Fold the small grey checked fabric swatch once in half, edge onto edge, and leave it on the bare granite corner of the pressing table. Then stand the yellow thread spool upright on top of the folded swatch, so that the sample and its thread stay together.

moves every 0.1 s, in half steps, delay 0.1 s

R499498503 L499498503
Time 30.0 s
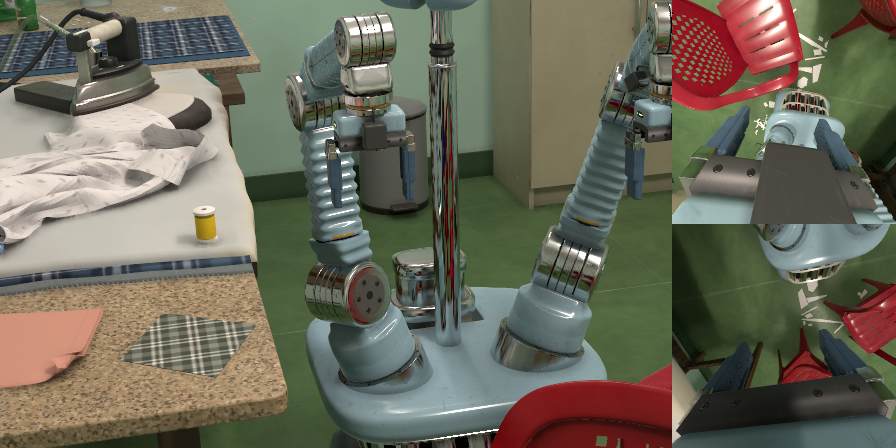C521 R509635634500600500598500518094e490613702 L613635626500600500402500482094e618618695

R499494503 L499492503
R499482503e500484500 L501480502e500484500
R500466500e500466500 L500464500e500466500
R500448500e499452498 L500450500e500452500
R500438500e498450494 L498440501e497450495
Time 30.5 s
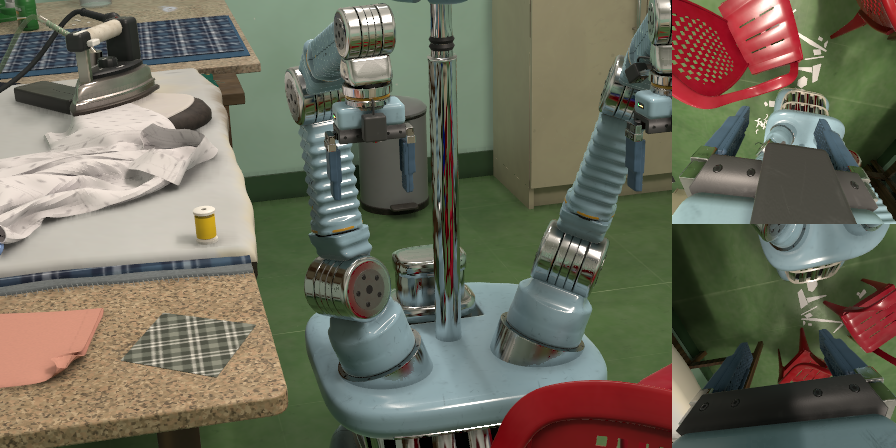C521 R509631634500600500598500518094e490610702 L614631626500600500402500482094e617615694

R499436503e497450492 L499436503e492450496
R498440501e498450497 L499440503e493448497
R499446503e499450498 L499446503e497450499
R498448501e500450500 L500448500e502452499
R499450503e500452500 L498450501e503452498
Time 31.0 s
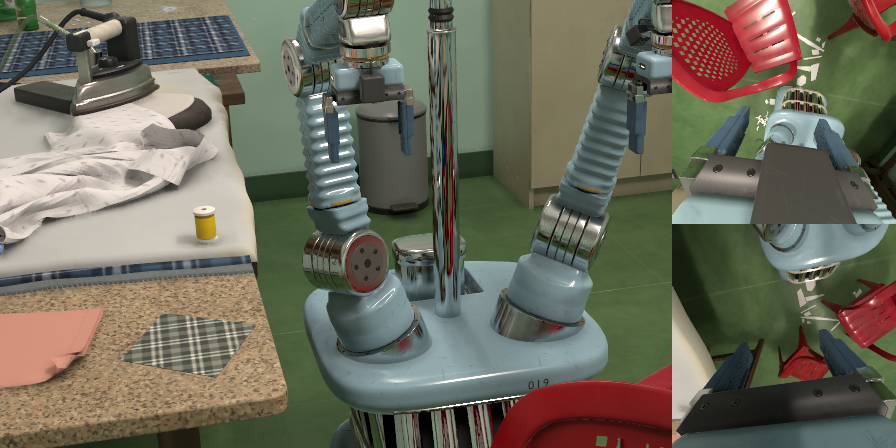C521 R509617634500600500598500518094e490598701 L614617626500600500402500482094e616603694

R501450502e500452500 L498448501e502452499
R501454502e502450503 L499454503e506452501
R498466501e503456508 L501464502e506456505
hold
R499494503
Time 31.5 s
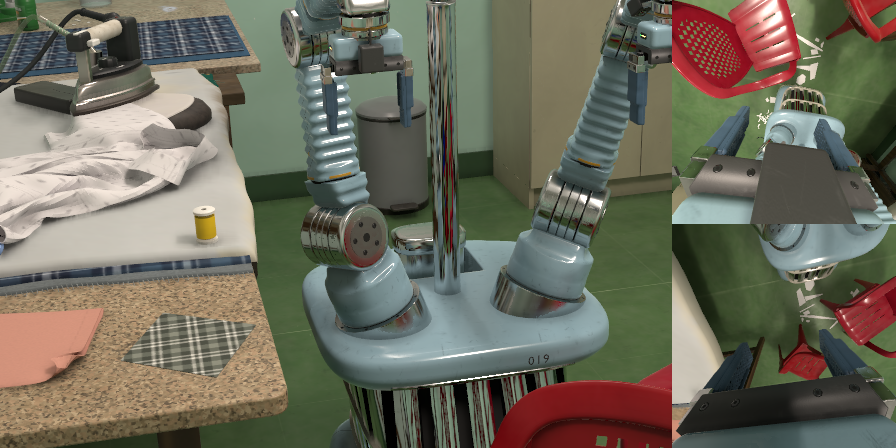C521 R509607634500600500598500518094e490586702 L614608626500600500402500482094e617591694

hold
hold
hold
R498496490496498488500
R495496475496494473500
R487496450493492451500
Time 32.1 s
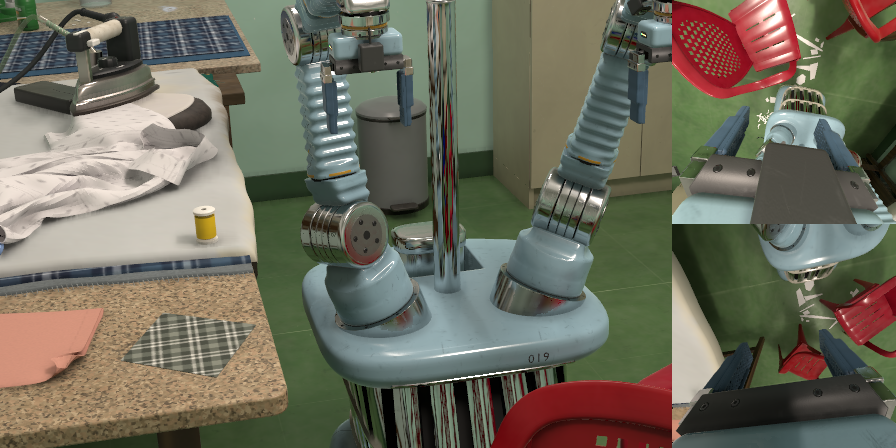C521 R509607633502600500598498518094e490585702 L614608626500600500402500482094e618590695

R481496428492494432500
R477492397496510417500
R474490372504528414500
R472492351512552423500
R475494345519572436500
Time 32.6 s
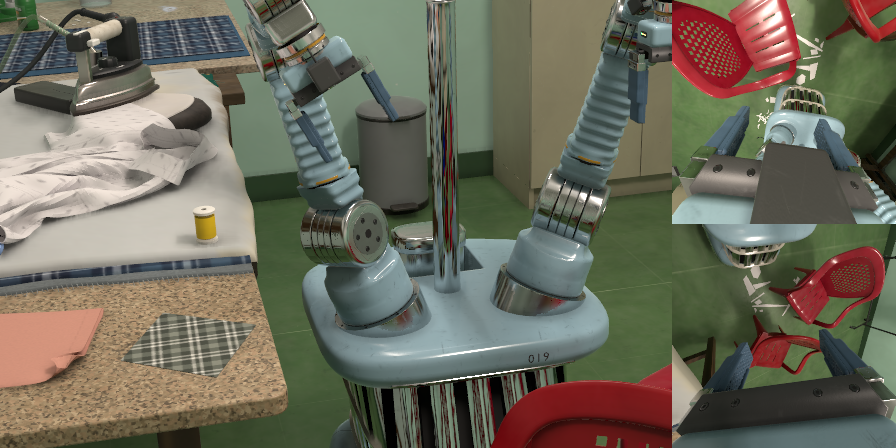C521 R506606614553585496584448515094e475588689 L614608626500600500402500482094e618590695

R482496347525586451500
R483500349526596460500
R484502358526600467500
R481502364526602470500
R479504376526600470500
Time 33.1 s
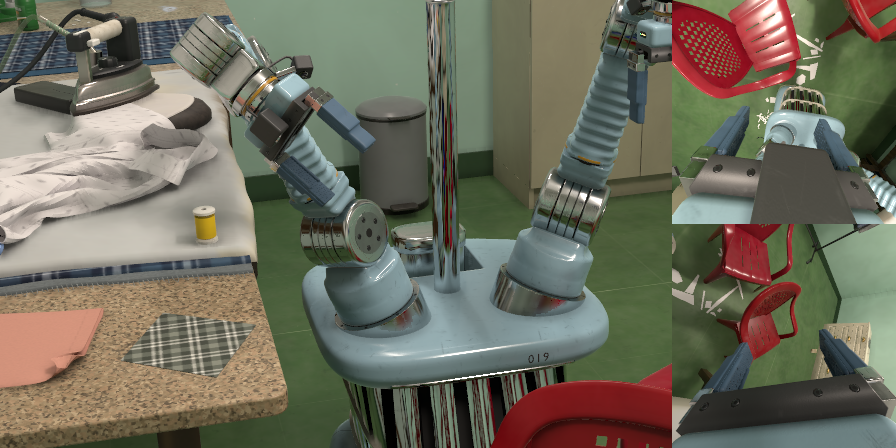C521 R501607578570562465546423456094e463596674 L613608626500600500402500482094e618590695

R472504383522600468500
R466506392520602466500
R458506400518600463500
R449506409516598460500
R439506416514598456500
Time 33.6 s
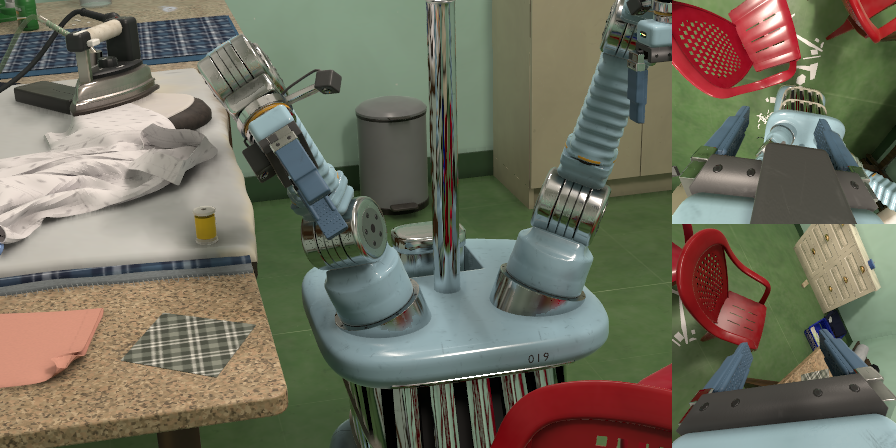C521 R494610550543558431477433429094e465597667 L613608626500600500402500482094e617590695

R429506425510598452500
R424506436507592451500
R433504456504572461500
R448500475502552472500e509512472
R459498487500538478500
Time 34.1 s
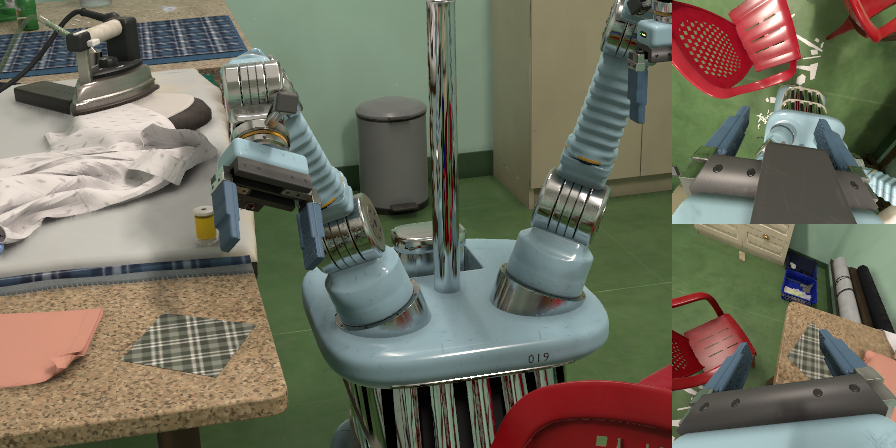C521 R479613532508557418415461464094e471600657 L613608626500600500402500482094e618590695

R460500489501534480500
R464502486501532480500
R464504486501530480500e531502478
R460506489499530481500e550496480
R461500493499530481500e560494481
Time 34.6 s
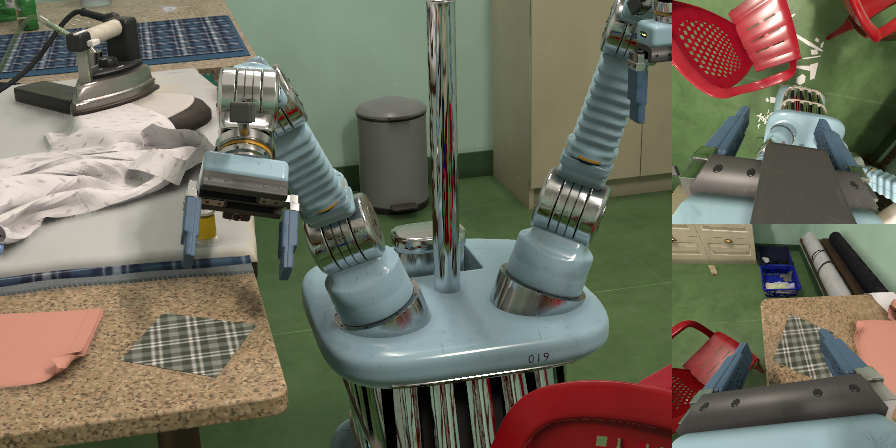C521 R469615528495559419403478490094e473602653 L613608626500600500402500482094e618590695

R458500495498532480500e558502474
R455500495498532480500e556510468
R455500495499532481500e551518462
R458500495497530482500e546524458
R469498497498522487500e533520467
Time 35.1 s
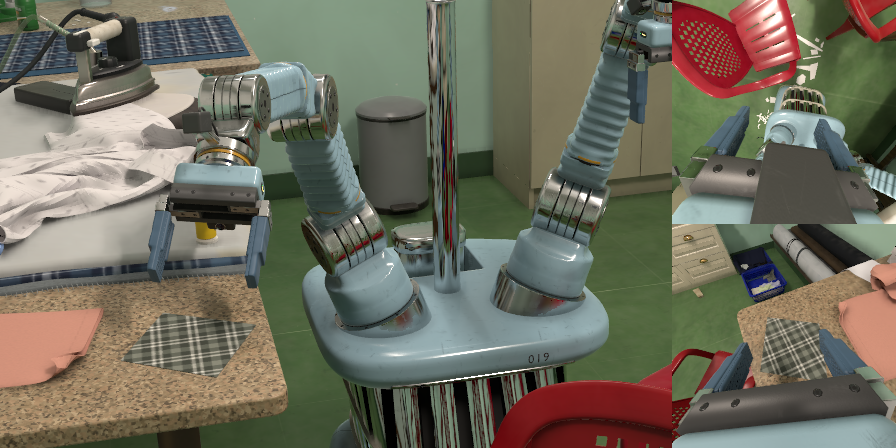C521 R460616526485560421401494514094e486602647 L613608626500600500402500482094e618590695

Re518514480
hold
L499498503
hold
hold
hold
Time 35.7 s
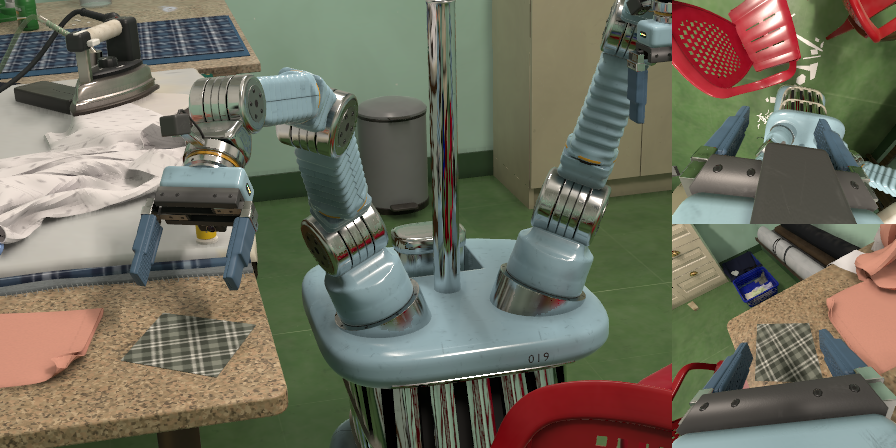C521 R456616525481560423403500524094e491605643 L613608626500600500402500482094e618590695

R501494504
hold
hold
R499496503
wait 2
R500508493500500500484
R501520480500502500460
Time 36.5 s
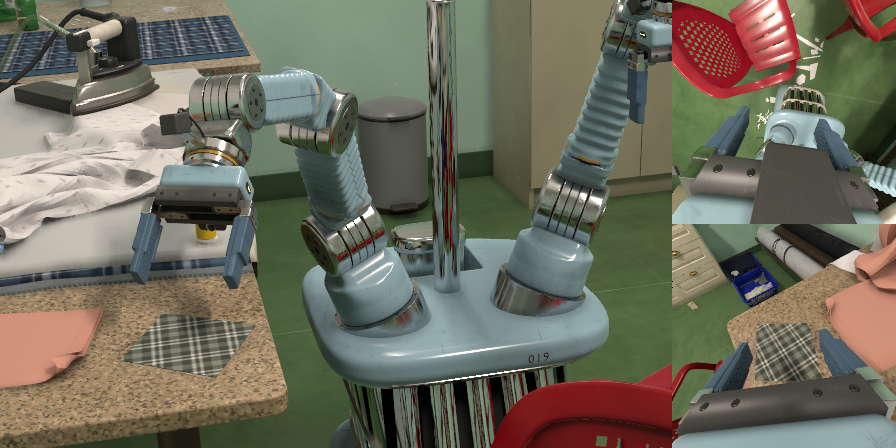C521 R456616525481560423403500524094e491605643 L613608626500600500402500482094e618590695

R501538463500504500460
R504544456498504501462
R501542463
R501534477498502501500
R500526490e515512487
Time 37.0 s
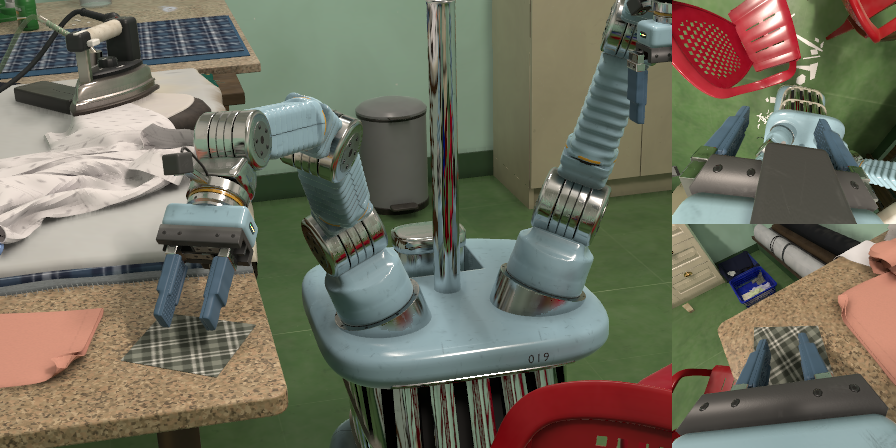C521 R456625517479560423403500526040e492611636 L613608626500600500402500482094e618590695

R503520498
R503510501
hold
R499502503
hold
hold
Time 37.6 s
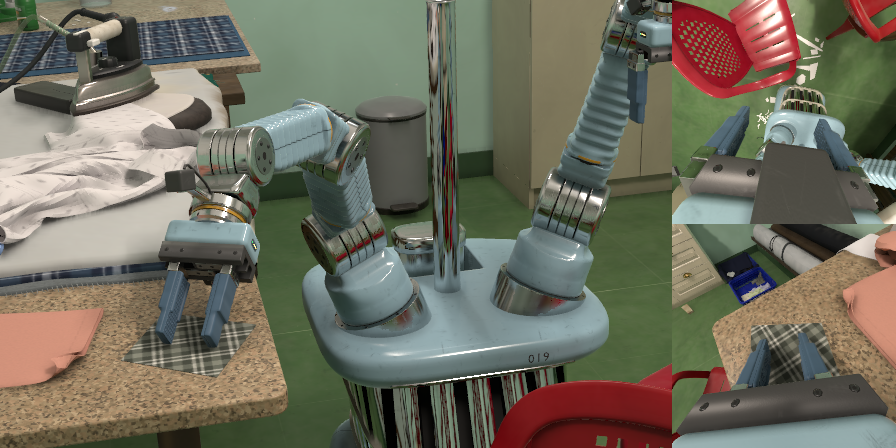C521 R457628516479559422404500526040e494612635 L613608626500600500402500482094e618590695

R509500506503490501500
R519500514503480501500
R531500520502470499500
R540498526502462499500
R544498528500458500500
R545498530500456500500
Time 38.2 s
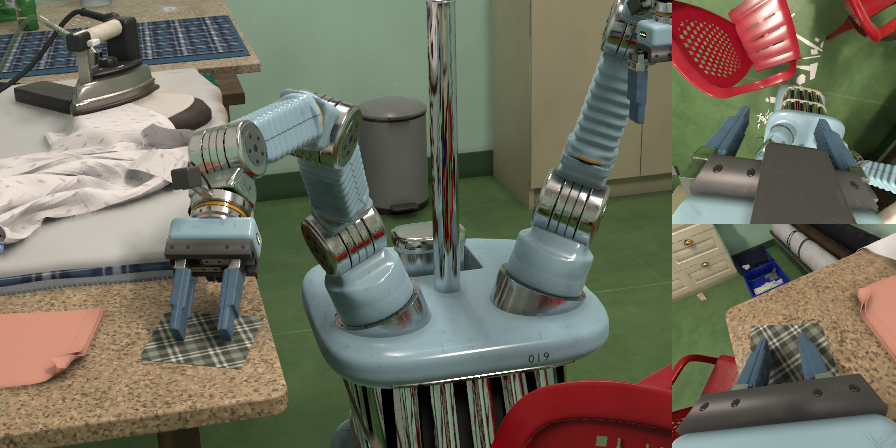C521 R461628519492560420401500510040e491607640 L613608626500600500402500482094e618590695

R539498524500462500500
R531498520501470502500
R525488515501482512500
R527480511499492523506
R545474508493498546500
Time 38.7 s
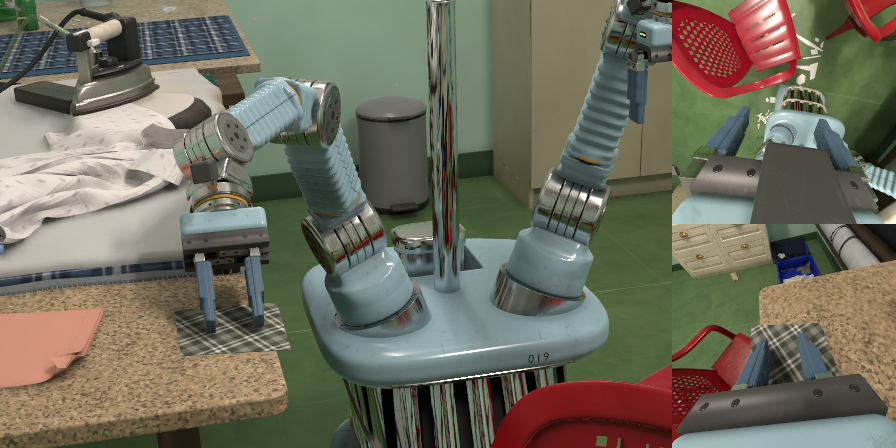C521 R469628524512560421401497483040e486603646 L613608626500600500402500482094e618590695

R561476511491500567500
R564484512487500580500
R548494510487500582500
R532506507485500581500
R523510506487500580496
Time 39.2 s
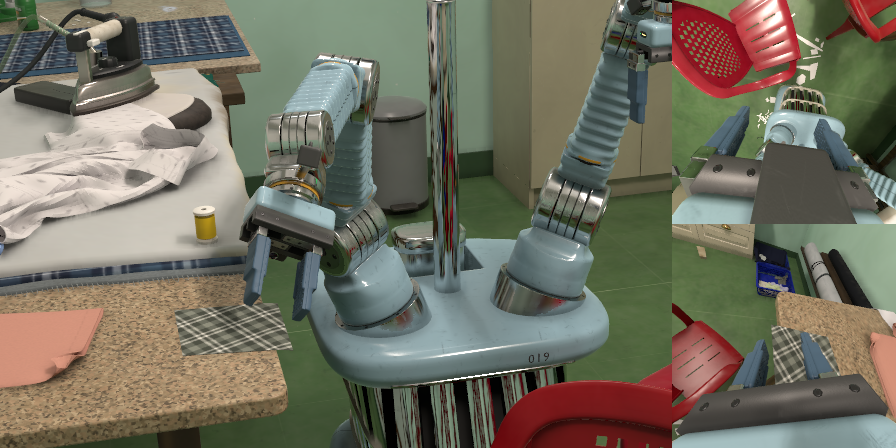C521 R481625526484552416416449484046e503597654 L613608626500600500402500482094e618590695

R509512503487502570500
R498512501489502558494
R488510501491500547500
R486508500493500536464
R488504501496500522500
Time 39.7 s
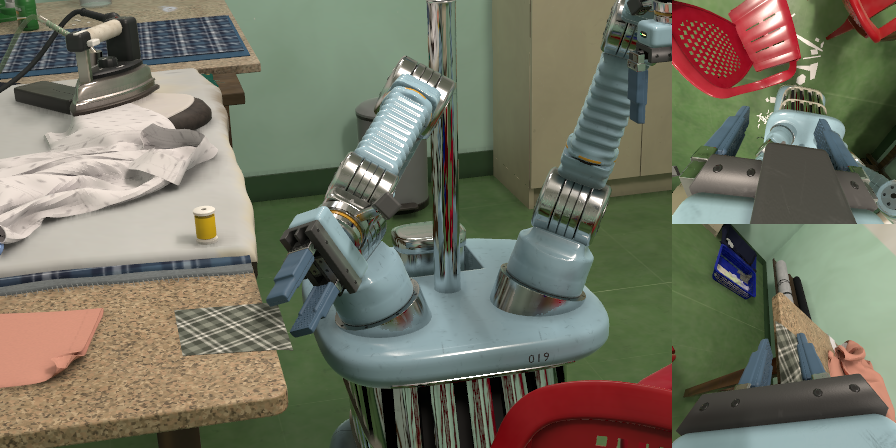C521 R483628526462528412454412491036e528603654 L614608626500600500402500482094e618590695

hold
hold
hold
hold
R499490498502504489500
R497484492503510473500
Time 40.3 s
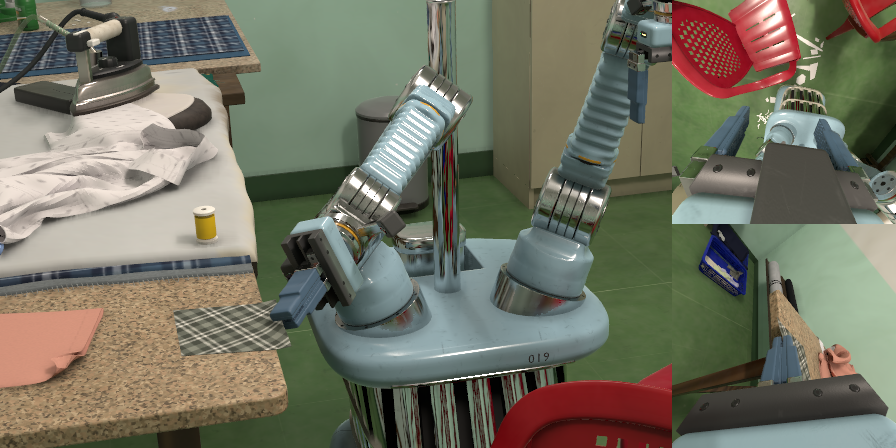C521 R482629526460523411463407493001e532606653 L614608626500600500402500482094e618590695

R494480487504514453500
R491482484504518436500
R487482485505518423500
R488484486505516419500
R489486491502512418500
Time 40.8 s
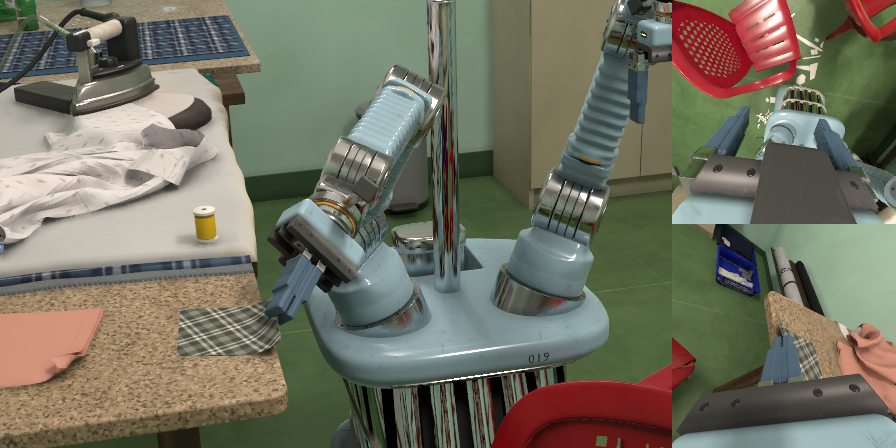C521 R480626523462542417430429496001e521604649 L614608626500600500402500482094e618590695

R488486494499510418500
R485488496499506418500
R482488498497502419500
R480488502497500422500
R478486503495500423500
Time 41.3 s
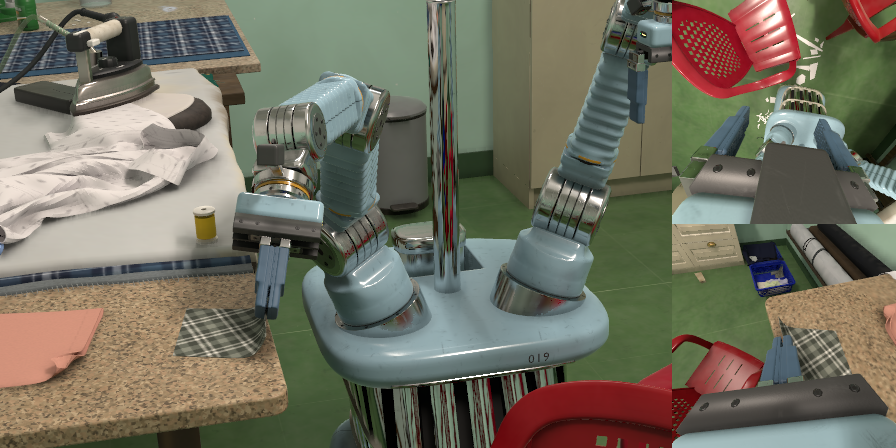C521 R477624521492560420401488502001e500604644 L613608626500600500402500482094e618590695

R475490503497500422500
R470494502497498422500
R465498502496498425500
R461498503496500427500
R461500503498500441500
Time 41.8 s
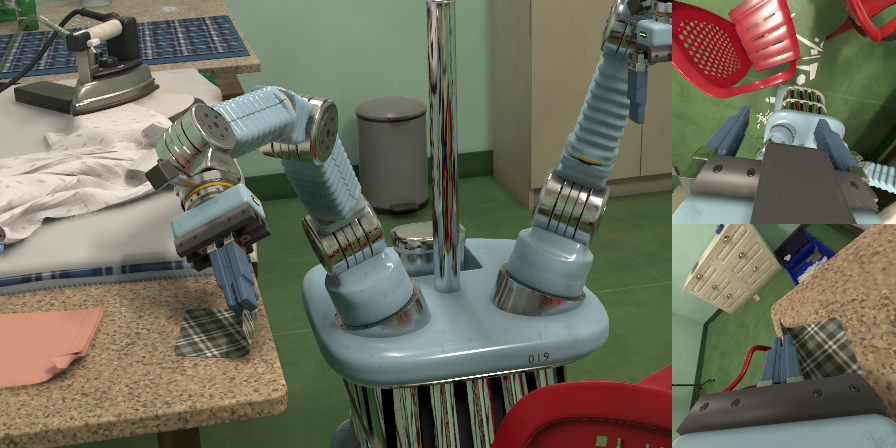C521 R471622521528552420413549501001e482608641 L613608626500600500402500482094e618590695

R463504503499500457500
R475502503500500476500
hold
R499496503499500498500
hold
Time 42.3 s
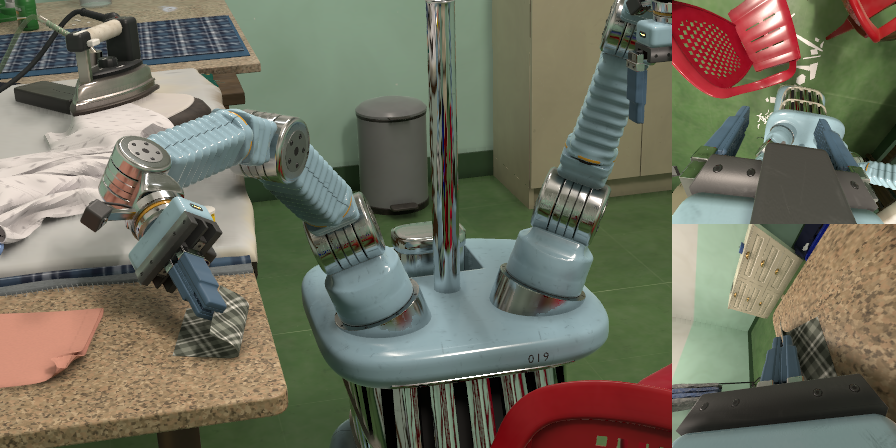C521 R464623521543540419433574501001e473613639 L613608626500600500402500482094e618590695

hold
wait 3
R503496501
hold
hold
hold
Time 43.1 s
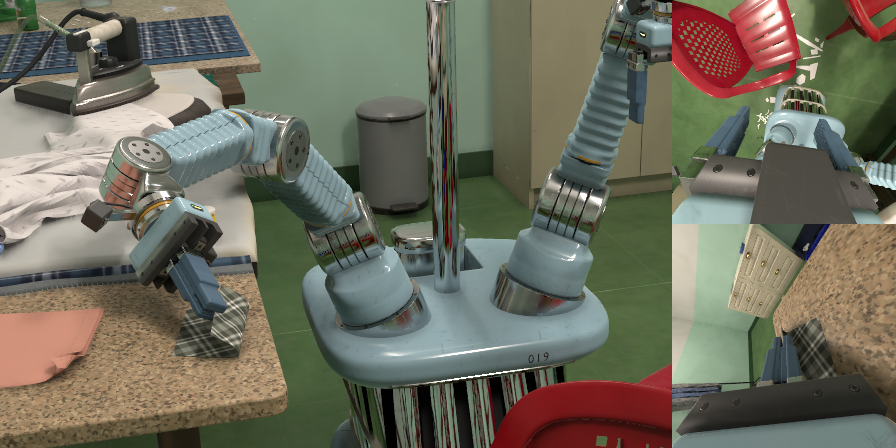C521 R464623521543540419433574501001e473613639 L613608626500600500402500482094e618590695

R487498506500506500500
R469498512500516500500
R449498518500524500500
R439498521500530500500
R448502517503524508500
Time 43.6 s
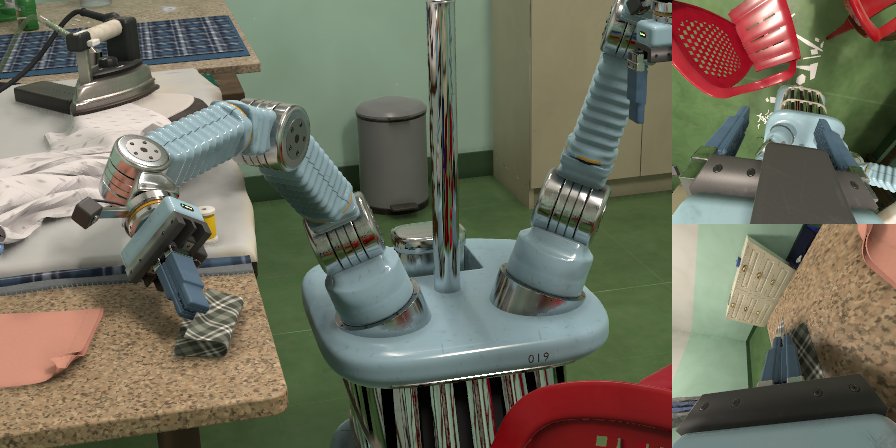C521 R457623523534540415433574508001e473610643 L613608626500600500402500482094e618590695

R468506510504514517500
R485510506506506523500
R492508503503502522510
R497504502503500515500
R501500502
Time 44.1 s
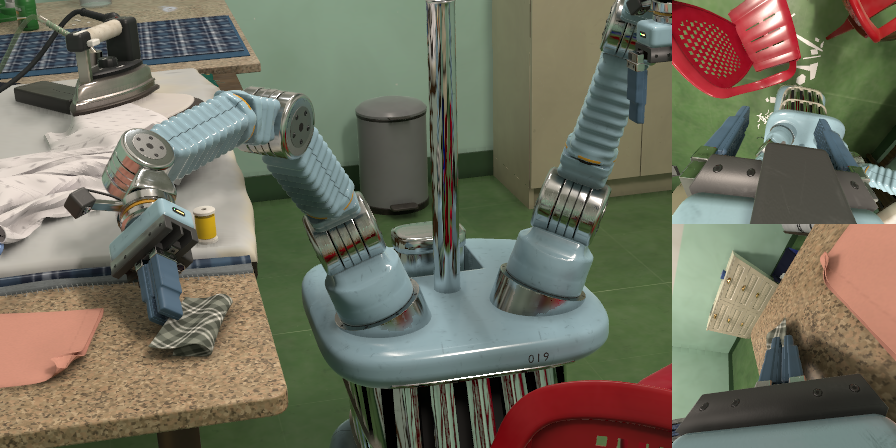C521 R451626524521546414425564516011e475606646 L613608626500600500402500482094e618590695

hold
hold
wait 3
R495482503
R489468508499500503509
R492454530498494511500
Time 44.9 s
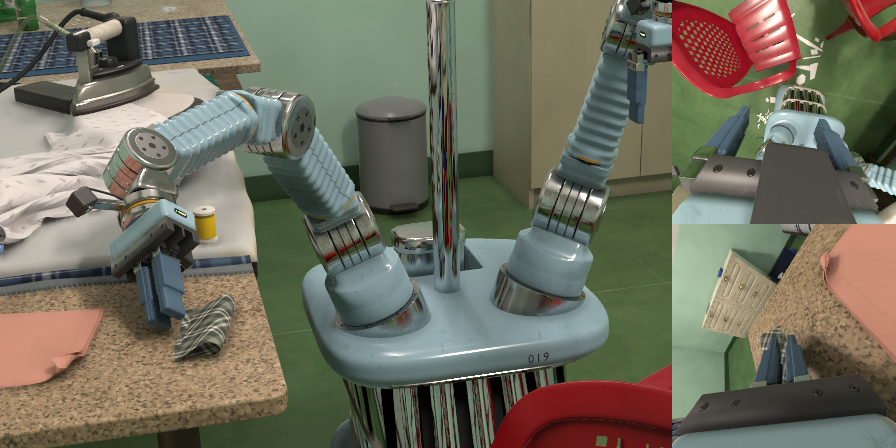C521 R451625524520547414424563516011e475606645 L613608626500600500402500482094e618590695

R504448555495486521521
R517438588493478532500
R522434609493474539511
R526442625492472545500
R526454635492470545509
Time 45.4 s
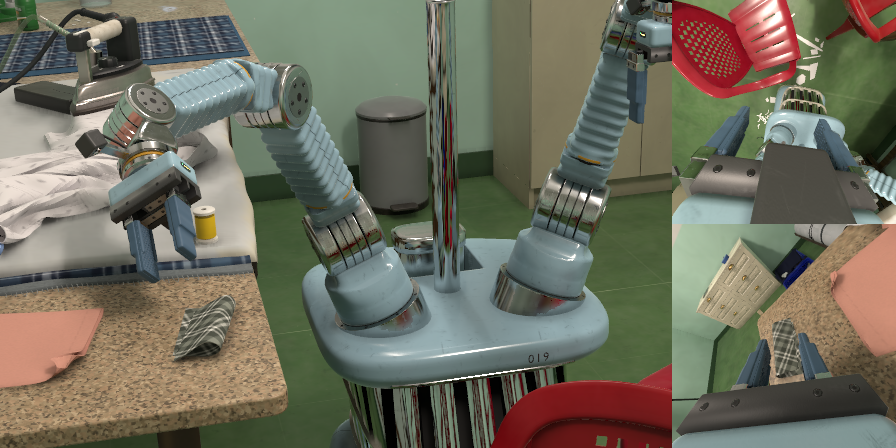C521 R451614538522547414412548504044e474598659 L613608626500600500402500482094e618590695

R527476640492470545500
R528490642494470543506
R528498632494472541500
R525500617493474536500
R517500588497482527500
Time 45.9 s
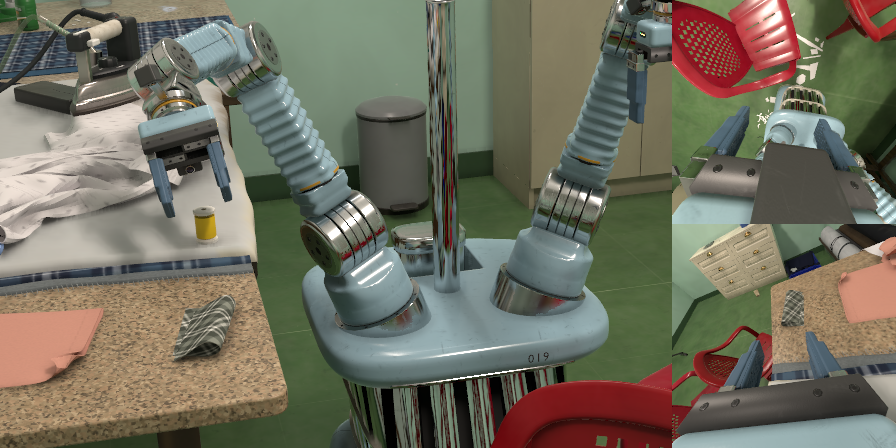C521 R457608570524548416403514480059e460593696 L613608626500600500402500482094e617590695

R512500562498486518500
R508498533
R505498514501496504503
hold
R501496502500500500500
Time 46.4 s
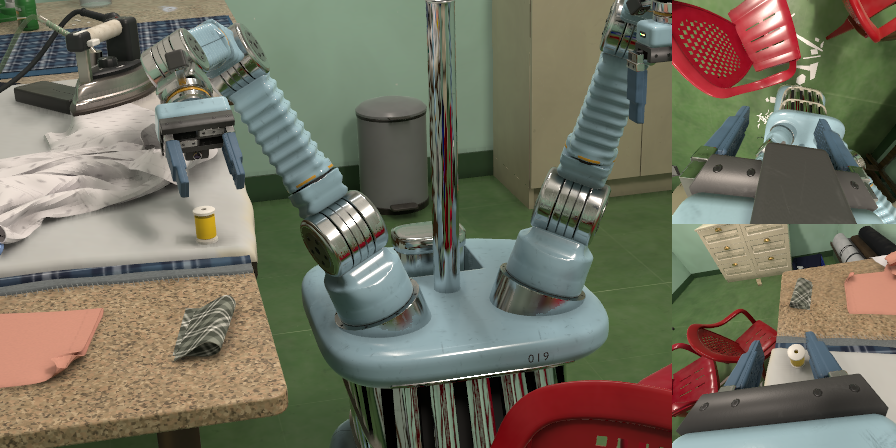C521 R459609583526550417405500470062e456596709 L613608626500600500402500482094e617590695

hold
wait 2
R494512499
R491528497500500500497
R487544492
R488548489
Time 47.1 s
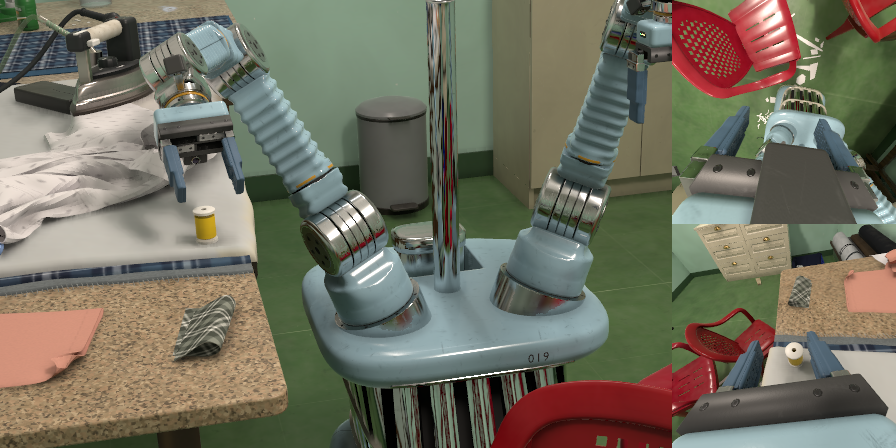C521 R458611583526550417405500470062e455597709 L613608626500600500402500482094e618590695

R493542486500500500491
R499532484
R504516488
hold
hold
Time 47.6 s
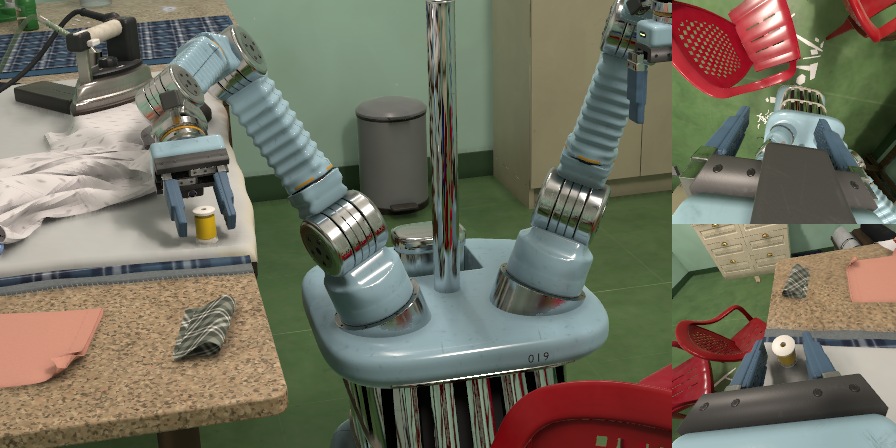C521 R457621579526550417405500470050e454597706 L613608626500600500402500482094e618590695

R502496503500502500460
R502496503500502500460
R501496502500500500464
hold
hold
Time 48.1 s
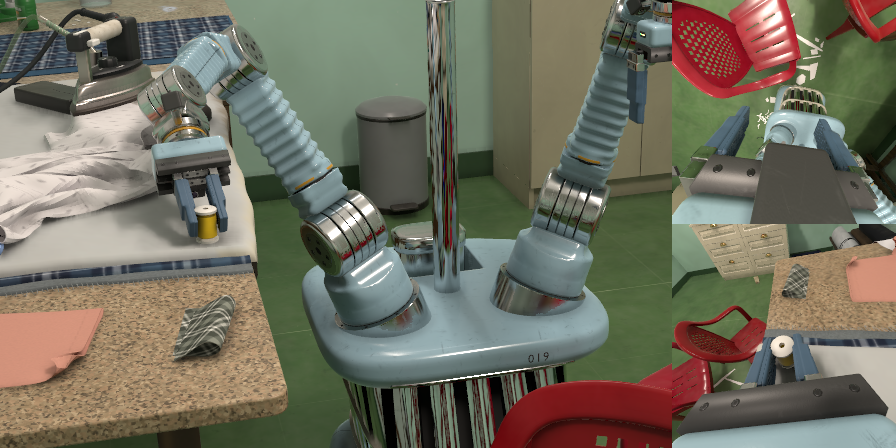C521 R457621579525550417404500471026e455597706 L613608626500600500402500482094e618590695

hold
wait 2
R502480496
R503464486
R505458455498506501500
R507466422498512501500
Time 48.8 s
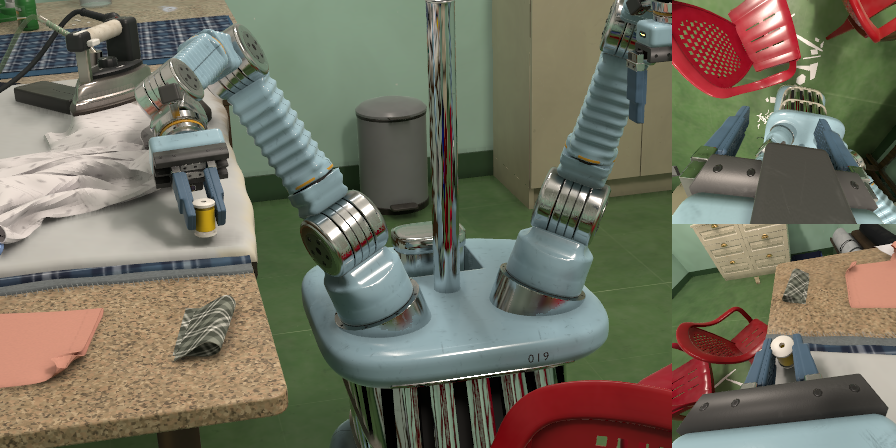C521 R457617577526550417404500471026e455596705 L613608626500600500402500482094e618590695

R509476387498516501500
R509482365500520500500
R511492354500522500500
R509502352498522501500
R508512361498522501500
